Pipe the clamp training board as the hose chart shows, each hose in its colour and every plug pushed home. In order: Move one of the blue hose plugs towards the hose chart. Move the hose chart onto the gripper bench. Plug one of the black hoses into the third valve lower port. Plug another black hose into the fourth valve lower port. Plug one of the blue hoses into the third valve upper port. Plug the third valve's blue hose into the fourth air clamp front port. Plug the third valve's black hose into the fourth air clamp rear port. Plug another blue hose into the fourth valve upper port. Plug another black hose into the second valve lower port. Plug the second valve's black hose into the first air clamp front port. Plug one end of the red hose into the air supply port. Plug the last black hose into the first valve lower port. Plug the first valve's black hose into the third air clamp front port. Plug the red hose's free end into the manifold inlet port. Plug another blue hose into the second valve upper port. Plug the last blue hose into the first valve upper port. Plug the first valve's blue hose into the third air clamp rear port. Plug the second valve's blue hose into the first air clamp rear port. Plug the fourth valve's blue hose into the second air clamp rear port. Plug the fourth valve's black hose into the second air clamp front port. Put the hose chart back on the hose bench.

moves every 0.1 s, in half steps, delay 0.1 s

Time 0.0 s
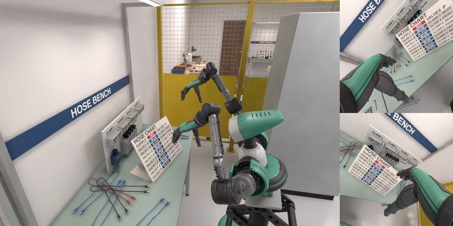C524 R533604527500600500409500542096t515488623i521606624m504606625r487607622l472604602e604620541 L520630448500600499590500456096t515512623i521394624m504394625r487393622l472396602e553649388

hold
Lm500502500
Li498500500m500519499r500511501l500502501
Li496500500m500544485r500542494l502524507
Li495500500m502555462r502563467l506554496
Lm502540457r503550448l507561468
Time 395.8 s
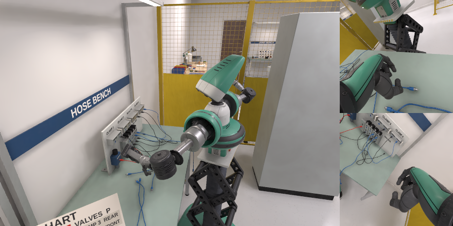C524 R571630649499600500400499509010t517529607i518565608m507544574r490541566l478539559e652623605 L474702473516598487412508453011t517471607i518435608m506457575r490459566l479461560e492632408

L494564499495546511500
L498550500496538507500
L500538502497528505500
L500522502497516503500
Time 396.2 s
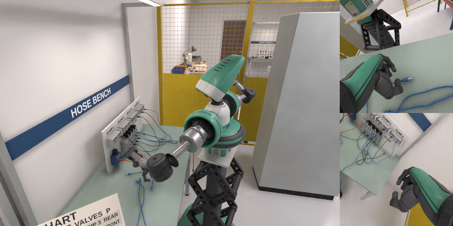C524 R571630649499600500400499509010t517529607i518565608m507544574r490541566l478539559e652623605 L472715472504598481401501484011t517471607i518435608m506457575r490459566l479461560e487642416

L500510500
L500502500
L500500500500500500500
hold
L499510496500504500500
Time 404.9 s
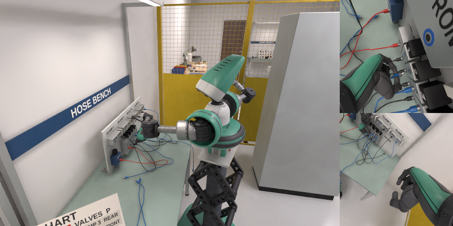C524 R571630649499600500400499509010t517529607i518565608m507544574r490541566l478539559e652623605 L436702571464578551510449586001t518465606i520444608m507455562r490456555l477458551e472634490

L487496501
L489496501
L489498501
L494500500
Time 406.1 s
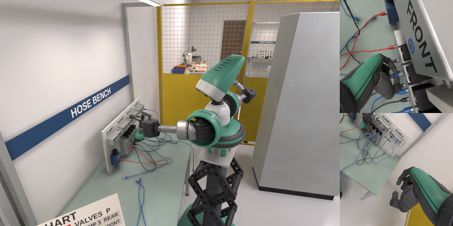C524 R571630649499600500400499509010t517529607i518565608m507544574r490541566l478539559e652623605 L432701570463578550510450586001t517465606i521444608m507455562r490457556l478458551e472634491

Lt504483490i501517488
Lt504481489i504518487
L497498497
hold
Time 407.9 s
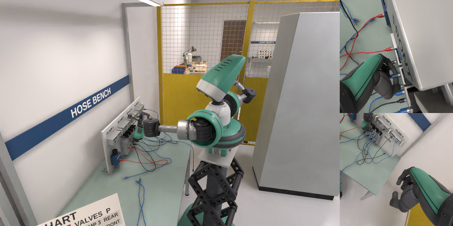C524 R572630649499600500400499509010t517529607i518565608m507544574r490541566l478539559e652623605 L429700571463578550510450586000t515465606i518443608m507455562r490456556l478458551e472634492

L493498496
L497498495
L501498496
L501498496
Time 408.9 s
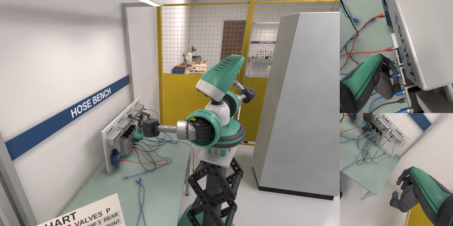C524 R571630649499600500400499509010t517529607i518565608m507544574r490541566l478539559e652623605 L429700571463578550510450586000t516465606i519444608m507455562r490456556l478458551e472633491

Li500499500
Lt500502500i499498500
Lt500502500i500498499
Lt500503500i500497500
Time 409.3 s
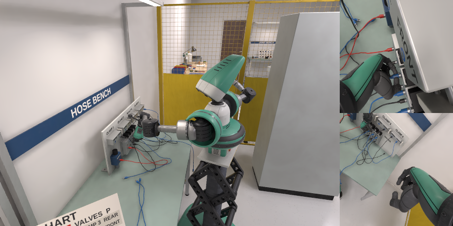C524 R571630649499600500400499509010t517529607i518565608m507544574r490541566l478539559e652623605 L430699570463578550510450586003t516467606i518442609m507455562r490456556l478458551e472633491

Lt500507501i499493500m500501504r500502503l500501503
Lt501505501i499494500m500502507r500501503
Lt501501500m500502507r500502506l501502506
Lt502498499m500500506r500501504l500501503
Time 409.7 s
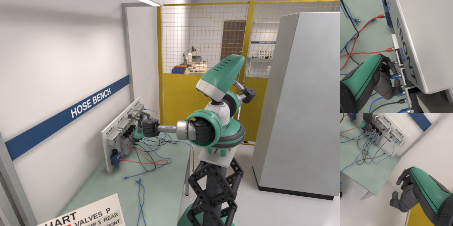C524 R571630649499600500400499509010t517529607i518565608m507544574r490541566l478539559e652623605 L430700570463578550510450586012t516473607i518436608m507457568r490458559l478459554e472633491

L506496500503498497500m500500505r500500504l500500503
L517488498506496491500r500500502l500500502
L532480496511490482500r500500502
L545472495517486473500r500500502
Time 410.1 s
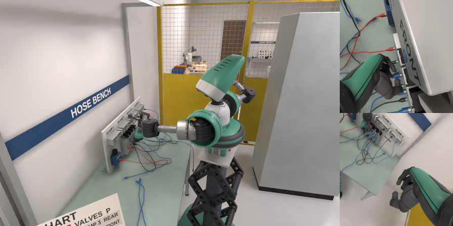C524 R571630649499600500400499509010t517529607i518565608m507544574r490541566l478539559e652623605 L432698570465578552506447585010t517471606i518435608m507457574r490459564l478460558e471633488

L558462492521482466500r500500502l501500501
L567452486525480459500r500501501
L573446481526476453500t500499500i500502499r500501501
L570444475525474449500t500496499i501504498m500500499r500501499l500500499
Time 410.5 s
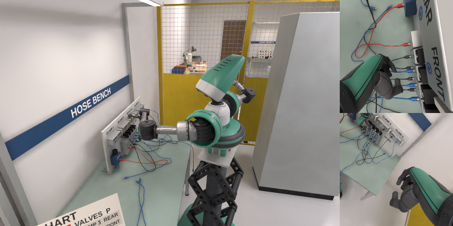C524 R571630649499600500400499509010t517529607i518565608m507544574r490541566l478539559e652623605 L445690568477577560481436574010t518471606i518435608m507457574r490459566l479460559e468633478

L569444466522472448500t500499500i500502499m500500501r500501500l500501501
L567446457517472449500i500500501
L564448450513470450500r500500501l500500501
L559450445511468449500
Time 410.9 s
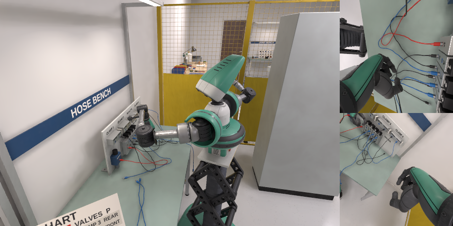C524 R571630649499600500400499509010t517529607i518565608m507544574r490541566l478539559e652623605 L459679561490573568445439558007t518469606i518437608m507457574r490460566l479461560e467635464

L551454439507466448500
L544458433503466447500
L538464431501466449500
L536470431498464450500
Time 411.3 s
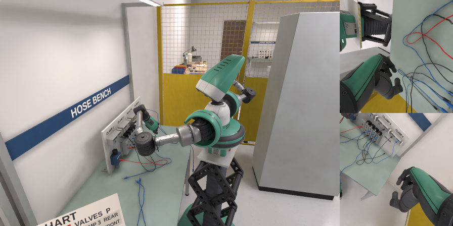C524 R571630649499600500400499509010t517529607i518565608m507544574r490541566l478539559e652623605 L470669549499572569416462538008t518469606i518437608m507457574r490460566l479461560e469637447

L528478429494462451500
L521484427490462452500
L512490429489462454500
L505496433489460456500
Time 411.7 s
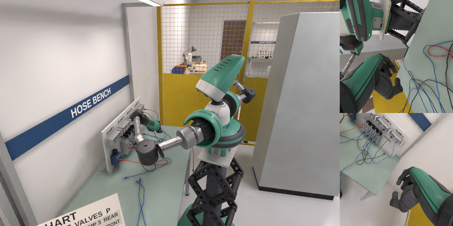C524 R571630649499600500400499509010t517529607i518565608m507544574r490541566l478539559e652623605 L476665534505575566401494514008t518469606i518437608m507457575r490460566l479461560e475637430

L500504436488458458500
L495508439488458458500
L490514442488458460500
L489518446487456462500
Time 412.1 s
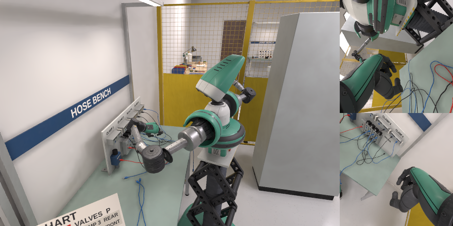C524 R571630649499600500400499509010t517529607i518565608m507544574r490541566l478539559e652623605 L475666521508578562404523484008t518469606i518437608m507457575r490460566l479461560e484633416

L486522449487454462500
L486524451489454462500
L483526452489454464500
L479526453488454466500
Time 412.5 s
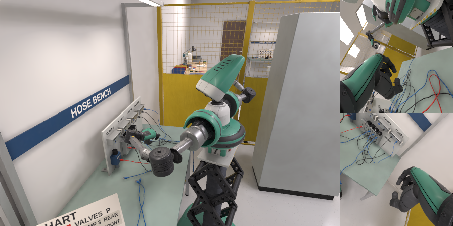C524 R571630649499600500400499509010t517529607i518565608m507544574r490541566l478539559e652623605 L473670511511581558424544453008t518469606i518437608m507457575r490460566l479461560e494627406

L476528455490452466500
L475528459490450466500
L477530461490450466500
L476532463492452467500
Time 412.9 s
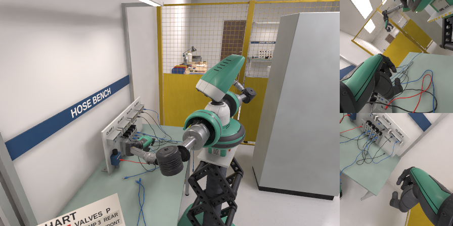C524 R571630649499600500400499509010t517529607i518565608m507544574r490541566l478539559e652623605 L468676502511582555457554428008t518469606i518437608m507457575r490460566l479461560e501621401

L476534465491450469500e531482483
L476534465491450471500
L475534467491448471500
L475534469491448471500
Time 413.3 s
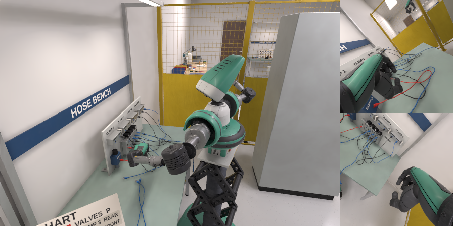C524 R571630649499600500400499509010t517529607i518565608m507544574r490541566l478539559e652624605 L462683495510583554498555416008t518469606i518437608m507457575r490460566l479461560e507617398

L476536473493448471500
L475536475493448471500
L475538475490448473500
L475540477490448473500
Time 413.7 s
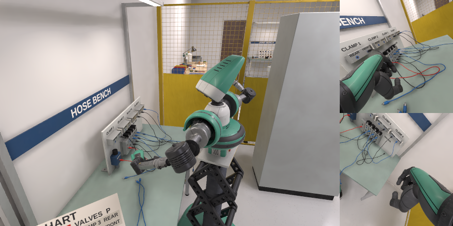C524 R571630649499600500400499509010t517529607i518565608m507544574r490541566l478539559e652624605 L457691489508584553540546421008t518469606i518437608m507457575r490460566l479461560e510614397

L477542478490448475500
L478542482488448474500
L481544485485448478500
L485546488483448479500
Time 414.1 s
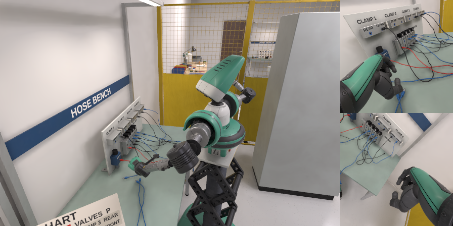C524 R571630649499600500400499509010t517529607i518565608m507544574r490541566l478539559e652624605 L452700485506587549573530439008t518469606i518437608m507457575r490460566l479461560e511616396

L489548493478450480500e508546492
L493550496476450481500e487542503
L494546499473452485500e468528512
L498540500472460489500e460520521
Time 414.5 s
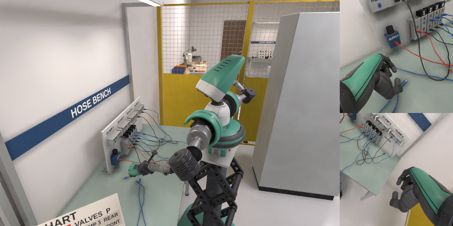C524 R571630649499600500400499509010t517529607i518565608m507544574r490541566l478539559e652624605 L450710482503593537594510466008t518469606i518437608m507457575r490460566l479461560e510625397

L502530500473470493500e457512522
L503522503478478497500e462510521
L502514500484486498500
L502508500492494498500
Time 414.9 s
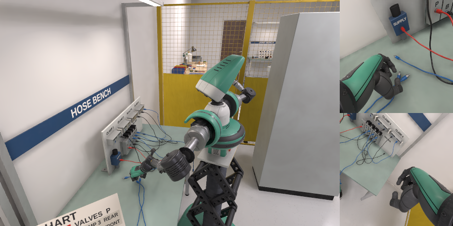C524 R571630649499600500400499509010t517529607i518565608m507544574r490541566l478539559e652623605 L450717482502598522599501485008t518469606i518437608m507457575r490460566l479461560e502627400

L500500500498498500500
hold
hold
L500512508500502500500
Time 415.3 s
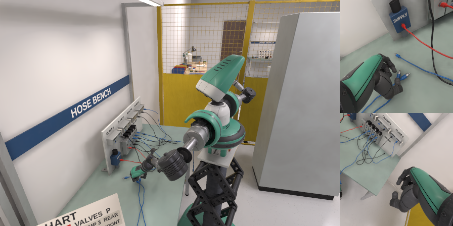C524 R571630649499600500400499509010t517529607i518565608m507544574r490541566l478539559e652623605 L450717482502598520599501487008t518469606i518437608m507457575r490460566l479461560e502627401

L497524518500506500500
L497530522500506500500
L497530520500506500500
L499528512
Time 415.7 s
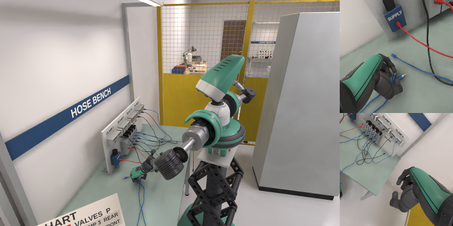C524 R571630649499600500400499509010t517529607i518565608m507544574r490541566l478539559e652623605 L450722486503598520599500483008t518469606i518437608m507457575r490460566l479461560e496629405

L500524506
L500518500
L500512500
hold
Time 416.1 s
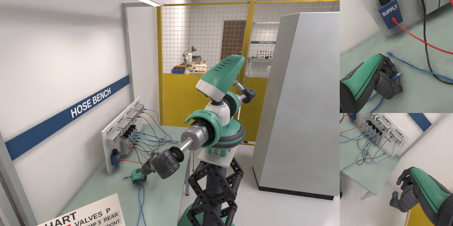C524 R571630649499600500400499509010t517529607i518565608m507544574r490541566l478539559e652623605 L450727486503598520598500482008t518469606i518437608m507457575r490460566l479461560e494630407

L500502500
Lt500498500i500503500
Lt500495500i501505500
hold
Li501505500
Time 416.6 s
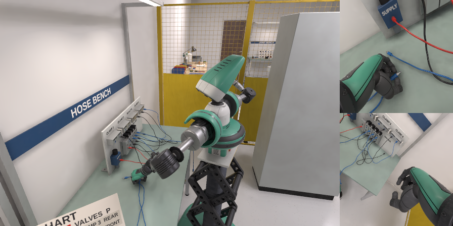C524 R571630649499600500400499509010t517529607i518565608m507544574r490541566l478539559e652623605 L450727487503598520598501482003t518467606i518440608m507457575r490460566l479461560e494630407

L500500500t500499499i500503498m500500499
L500492500t501491495i501510494m500500497r500500498l500500498
L500480500t502484490i503516489r500500497l501500497
L498462500t502484491m500500497
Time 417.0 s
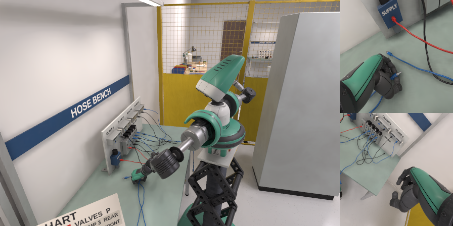C524 R571630649499600500400499509010t517529607i518565608m507544574r490541566l478539559e652623605 L450726487503598520598500482000t517465605i519443607m507457573r490460565l478461559e494630406

L500450500t502488495i503512494m500500497r500500497l501499497
L500438498t501493498i501508497m500500497r500500497
L502434499m500500497r500500497l500500498
L500456500m500500497r500500497l500500498
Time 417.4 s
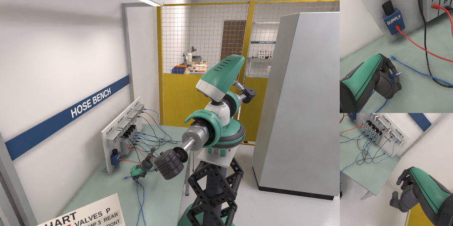C524 R571630649499600500400499509010t517529607i518565608m507544574r490541566l478539559e652623605 L450715486503598520598501483000t517464605i518443608m507457569r490460561l479460555e500627402

L500482502t502491496i502511494m500500497l500500498
Lt502493497i502509495m500500497r500499497l500499498
Lm500500497l500499498
Lm500499498
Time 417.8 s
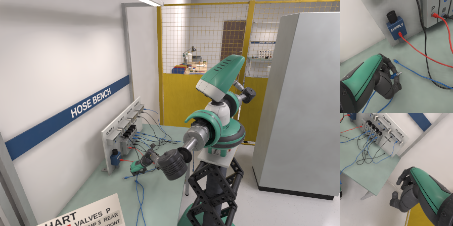C524 R571630649499600500400499509010t517529607i518565608m507544574r490541566l478539559e652623605 L450711486503598520598501482000t517465605i519443608m507457565r491460558l479459553e501627401

Lr499499499l500499499
hold
Lm500499499r499499499
hold
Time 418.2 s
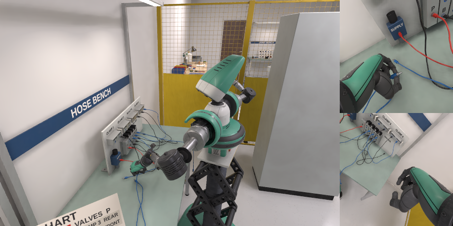C524 R571630649499600500400499509010t517529607i518565608m507544574r490541566l478539559e652623605 L450711486503598520598501482000t517465605i519443608m507456563r490459557l478458551e501627401

hold
L500492498506502500500r500498499
L502482499516504500500
L501474496527504501500
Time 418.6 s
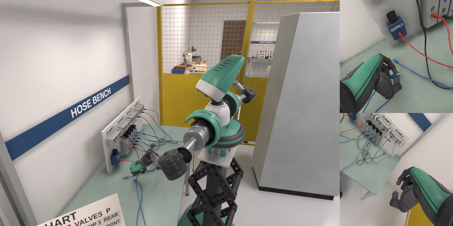C524 R571630649499600500400499509010t517529607i518565608m507544574r490541566l478539559e652623605 L450710486503597522598501482001t517465605i519443608m507455563r490457556l478458551e504626400

L503466495534506503500e555494471
L504456493543510503500t502491496e568496470
L506446493548512504500t501492497e571492473
L506436491552516507500t502491495i502511493e559476480
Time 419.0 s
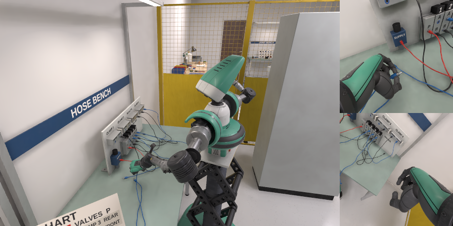C524 R571630649499600500400499509010t517529607i518565608m507544574r490541566l478539559e652624605 L450702486504589546597508477001t518464605i519443608m507455563r490457556l478458551e516624394

L508430492551520509500t502488494i502512492
L510424494547526510500t503486493i502514491
L513422499544530513500t503485492i501515490
L516424504540536514500t504483491i503517489
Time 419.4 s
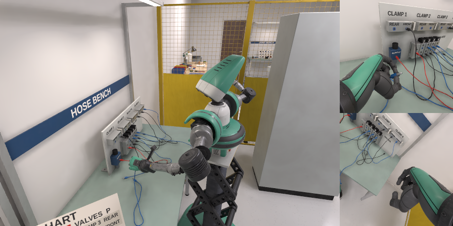C524 R571630649499600500400499509010t517529607i518565608m507544574r490541566l478539559e652623605 L453687486508569572592523468000t517464605i519443607m507455563r490457556l478458551e522617393

L518426509535540515500t503482490i504517488
L523428516531544514500
L523430522527546515500
L526434529523548516500
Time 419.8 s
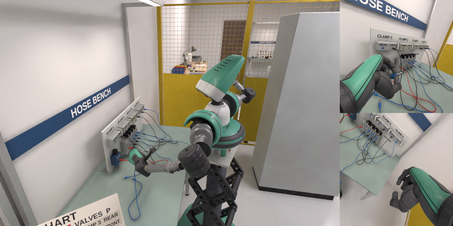C524 R571630649499600500400499509010t517529607i518565608m507544574r490541566l478539559e652623605 L457671488523552582577542452000t518464605i519443607m507455563r490457556l478458551e519616394

L526440536520548518500
L527444540516548519500t503484492i503516490
L526448544513550520500t503483491i504516489
L527452546509550521500t503484491l500500499
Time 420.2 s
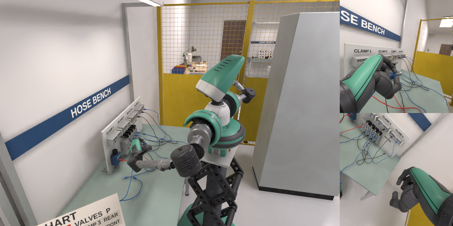C524 R571630649499600500400499509010t517529607i518565608m507544574r490541566l478539559e652623605 L464659496544546577551558436000t518464605i519443607m507455563r490457556l478458551e510619397

L529456549507548522500t502488494i502512492m500500499
L530462553504548524500t502493497i502508496r500499499
L531468557502548525500r500500499
L525474564499546529500
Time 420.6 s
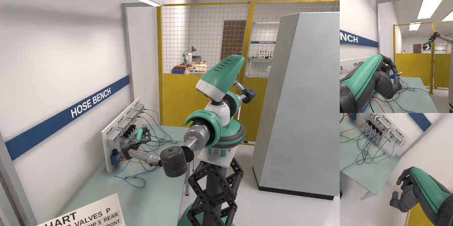C524 R571630649499600500400499509010t517529607i518565608m507544574r490541566l478539559e652623605 L470650505561552560516566427000t518464605i520443608m507455562r490456555l478458550e497624404

L520482569496544532500m500500501
L514496574492540533500
L510510575489538536500t502490496i501510494r500500501e428512581
L502522573488534538500t502488494i501512492e432500588
